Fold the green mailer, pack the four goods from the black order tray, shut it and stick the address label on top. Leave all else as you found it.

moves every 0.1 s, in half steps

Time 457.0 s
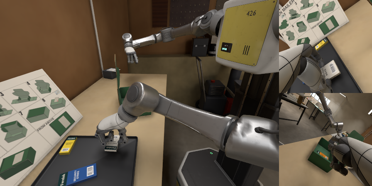C525 R486560488505597476517476405000t530605601i529655605m505537583r490534577e557512546 L470594344495600501600505496024t515478622i517424623m507452569r489454562e566541284

L532498503500494500500t500495499
L524500501500496500500t500495499
Lt500495499
L504498499t500495499
L502498498t500495499
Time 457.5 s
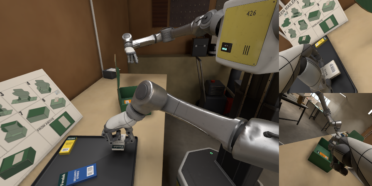C525 R486560488505597476517476405000t530605601i529655605m505537583r490534577e557512546 L476594345495600501600505500023t515478622i517424623m507452569r489454562e569543283

Lt500495499
L504498501t499496499
L516494512500498500500t499496500
L529488525500496500500t499496500m500500501e495502505
L541482538500494500500t499496499i500503499
L549476548500494500500t499495499
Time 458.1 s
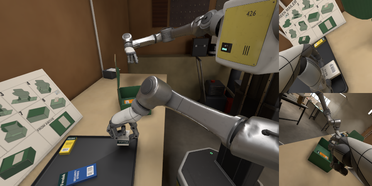C525 R486560488505597476517476405000t530605601i529655605m505537583r490534577e557512546 L482592350495600501600505503024t515478622i517424623m507452570r489454562e568544284

L554476553500492498500t499495499
L553476555498492498500t499496499r500501501
L548472562498490500500t499496499m500500501
L536464568500490500500t499496499e464512549
L529460570500490498500t499496500
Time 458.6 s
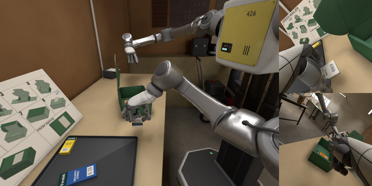C525 R486560488505597476517476405000t530605601i529655605m505537583r490534577e557512546 L494584366495600500599505511024t515477622i517423623m507452571r489455563e564549292

L525460571498490498500t499496500
L516466575498492498500t499496499
L503474579500496500500t499496499e452500577
L492484580500498500500t499496499
L488490581t499496499i501503500
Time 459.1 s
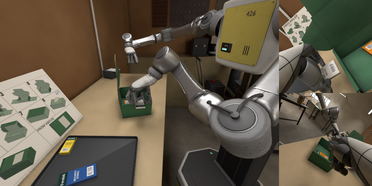C525 R486560488505597476517476405000t530605601i529655605m505537583r490534577e557512546 L496577387496600500598504517024t515477622i517423623m507452571r489455563e552550311

L486496583t499496499e466494578
L486500581t499496499
L487512575t499497499i500504499
L489528565t499497499
L493550548t499497499e499510541
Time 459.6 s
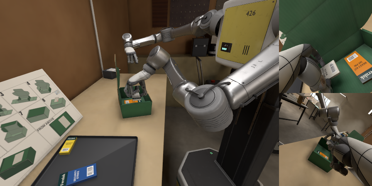C525 R486560488505597476517476405000t530605601i529655605m505537583r490534577e557512546 L492579407497600499598503518024t515477622i517423624m507452571r489455563e546550332

L498568528t499496499
L500572510t499496499
L502564500t499496500
L503550497t499497500
L500534498t499496500
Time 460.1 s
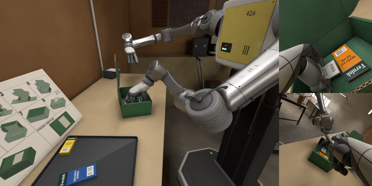C525 R486559488505597476517476405000t530605601i529655605m505537583r490534577e557512546 L490597413496600499598504517024t515477622i517423624m507452571r489455563e549556335

L502520498t499496499e502502498
Lt499496499
Lt499496499
Lt499496499
Lt499496499
L503500495t499496499
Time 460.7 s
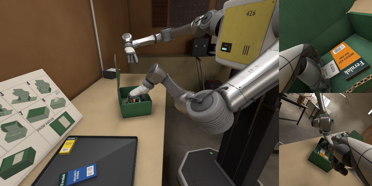C525 R486560488505597476517476405000t530605601i529655605m505537583r490534577e557512546 L490600413496600500598504517023t515477622i517423624m507452571r489455563e550556335

L502504492t499497499
Lt499497499
Lt499496499
Lt499496500
Lt499496500
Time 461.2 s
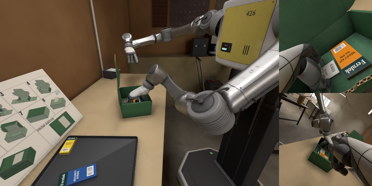C525 R486560488505597476517476405000t530605601i529655605m505537583r490534577e557512546 L490601412496600500598504517024t515477622i517423624m507452571r489455563e550556334

Lt499497500i501503500
Lt500499500i500501500
L504500501t500500499i500499500
Lt500501500
L502498498t500501500
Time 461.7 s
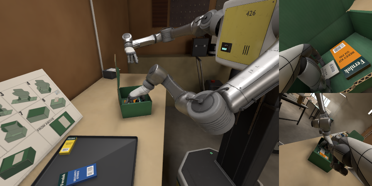C525 R486560488505597476517476405000t530605601i529655605m505537583r490534577e557512546 L491601413496600500598504517025t515478622i517422624m507452571r489455563e550557334

L500494498t500502500i500499500
L500488498t499504501i499497500
L503474497
L503458495t500501500i500497499m500501504r500501504
L505442497m500501506r500501506
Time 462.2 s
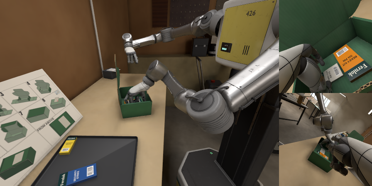C525 R486560488505597476517476405000t530605601i529655605m505537583r490534577e557512546 L490594412496600500598504517030t514481622i517418623m507453574r489456566e549555334

L505430495i500499500m500500506r500501506e480474500
L508426481m500500504
L513430462m500500503r500500502
L515448440500504498500e498482446
L515468423500508498500r500500501
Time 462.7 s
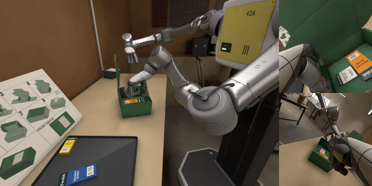C525 R486560488505597476517476405000t530605601i529655605m505537583r490534577e557512546 L493578405496600500599504516030t515481622i516417624m507453580r489456571e546550326

L516482411498510498500
L516490409499512496500
L516492411499512496500e530484412
L513492413501512496500
L500494418500520498500
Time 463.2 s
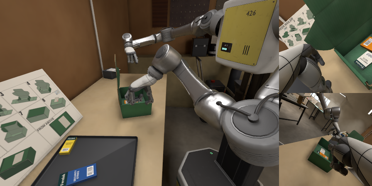C525 R486560488505597476517476405000t530605601i529655605m505537583r490534577e557512546 L497575379499600501600501503030t515481622i516417624m507453580r489456571e555547302

L484496425500526500500
L473496426500530502500
L467494429502532502500
L467496429502532502500
L469498429502534502500e530452441
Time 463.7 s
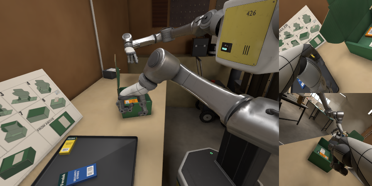C525 R486560488505597476517476405000t530605601i529655605m505537583r490534577e557512546 L489574361498600501597502477030t515481622i516417624m507453580r489456571e565537282

L465498435502534502500
L460496442502532502500
L453496446502532500500
L448496449502534500500
L446496449502534502500
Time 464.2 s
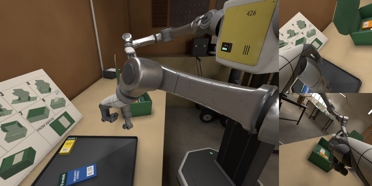C525 R486560488505597476517476405000t530605601i529655605m505537583r490534577e557512546 L476574344497600502583503444030t515481622i516417624m507453580r489456571e567524274

L448496447502532502500
L451496446502532500500
L454496449500532500500
L454496449500534500500
L452496448500534500500
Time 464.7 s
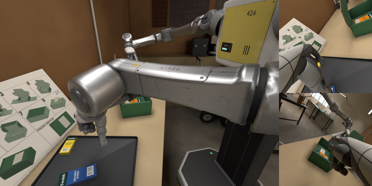C525 R486560488505597476517476405000t530605601i529655605m505537583r490534577e557512546 L463574331498600503564504423030t515481622i516417624m507453580r489456571e559515276

L452496450500534502500
L453496453500532502500
L458498458500530502500
L463500463498526500500
L472498471498520500500
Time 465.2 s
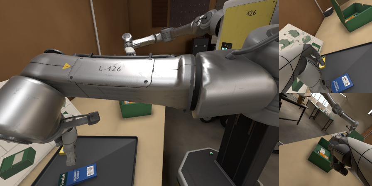C525 R486560488505597476517476405000t530605601i529655605m505537583r490534577e557512546 L449574318499600505538505408030t515481622i516417624m507453580r489456571e545513292

L484498480498514502500
L496498489
L503498495498502500500
hold
hold
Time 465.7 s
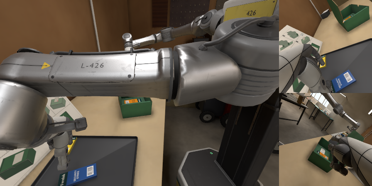C525 R486559488505597476517476405000t530605601i529655605m505537583r490534577e557512546 L447574316499600505533505406030t515481622i516417624m507453580r489456571e539511301

hold
R502508498e493514496 L506508499e494506509
R502522498e493530496 L506522499e494522509
R502536498e493544496 L504536499e493540511
R502546498e493552494 L504546499e493546515
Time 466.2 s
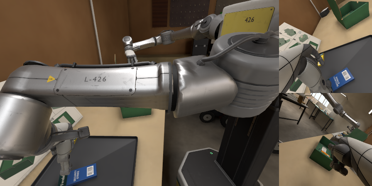C525 R486566488505597476517476405000t530605601i529655605m505537583r490534577e557517546 L447580316499600504533505406030t515481622i516417624m507453580r489456571e539516300

R502554498e493554494 L506554499e492548519
R502546498e493548494 L506548499e492544517
R504538499e495544497 L506538499e493540513
R504534499e495542497 L506534499e493538511
R502528498e493538496 L506528499e494534507
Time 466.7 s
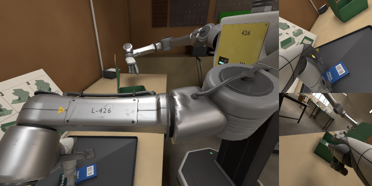C525 R486578488505597476517476405000t530605601i529655605m505537583r490534577e557529546 L447593316499600504533505406030t515481622i516417624m507453580r489456571e539528301

R502514498e493526496 L504514499e495522505
hold
hold
hold
L506500501
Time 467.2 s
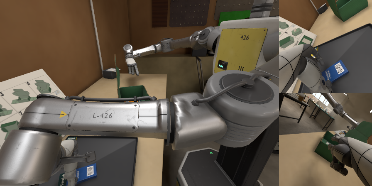C525 R486579488505597476517476405000t530605601i529655605m505537583r490534577e557532546 L447594316499600504533505406030t515481622i516417624m507453580r489456571e539531300

hold
L504502501
L506506501
L506510501
L505512503
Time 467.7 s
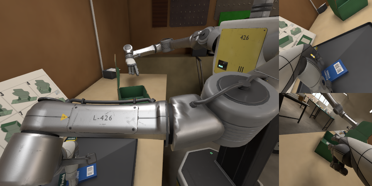C525 R486580488505597476517476405000t530605601i529655605m505537583r490534577e557532546 L447596317499600504533505406030t515481622i516417624m507453580r489456571e539531301

L505510503
L505506503
L504502501
hold
hold
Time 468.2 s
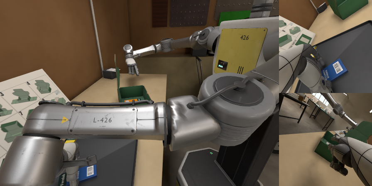C525 R486580488505597476517476405000t530605601i529655605m505537583r490534577e557532546 L447598317499600505533505406030t515481622i516417624m507453580r489456571e538532302

hold
hold
hold
L510498500
hold
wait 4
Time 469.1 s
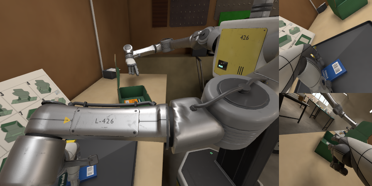C525 R486580488505597476517476405000t530605601i529655605m505537583r490534577e557532546 L448598317499600504533505406030t515481622i516417624m507453580r489456571e539533301

L506502499
L506504499
L506506499
L506506499
L504506499
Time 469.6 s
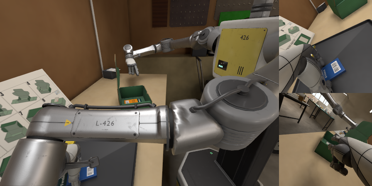C525 R486580488505597476517476405000t530605601i529655605m505537583r490534577e557532546 L448599317499600504533505406030t515481622i516417624m507453580r489456571e539534301

L504504499
L504502501
L506502499
L506502499
L506502499
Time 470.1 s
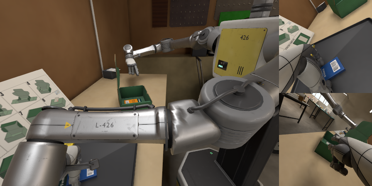C525 R486580488505597476517476405000t530605601i529655605m505537583r490534577e557532546 L448601317499600504533505406029t515481622i516417624m507453580r489456571e538534302

L506498499
hold
Lt500501501
hold
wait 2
L504500501
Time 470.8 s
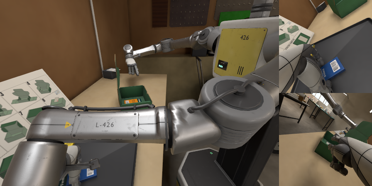C525 R486580488505597476517476405000t530605601i529655605m505537583r490534577e557532546 L448600317499600504533504406029t515481622i516417624m507453580r489456571e539534302

L504500501494500499500
L502502500488500497500
hold
hold
hold
Lt500499499i500501500
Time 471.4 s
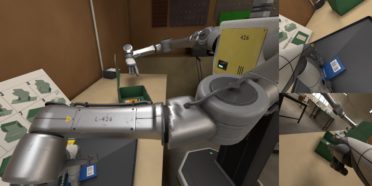C525 R486580488505597476517476405000t530605601i529655605m505537583r490534577e557532546 L447601317500600499533499406030t514482623i517418623m507453580r489456571e538533304

Lt501495499i500504500
Lt501495500
Lt500499500i500504500
Li500501500
L506502499t500497499i501504499m500500497r500500497
Lt500496499
Lt500495500i500504500m500500496r500500497
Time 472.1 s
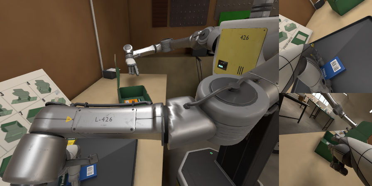C525 R486580488505597476517476405000t530605601i529655605m505537583r490534577e557532546 L447601317500600499533499406026t515479622i517421622m507453577r489456568e538533304

Lt500495500i500504500m500500497r500500497
Lt500495500m500500497r500500497
Lt500495499i500505499m500500497r500500497
Lt500495499m500500497r500499497
hold
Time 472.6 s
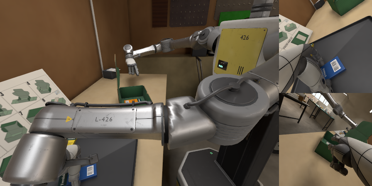C525 R486580488505597476517476405000t530605601i529655605m505537583r490534577e557532546 L447601317500600499533499406025t515478622i517421623m507453572r489456564e538533304

Lt500496499m500499497r500499498
hold
hold
L507498497
L507494497
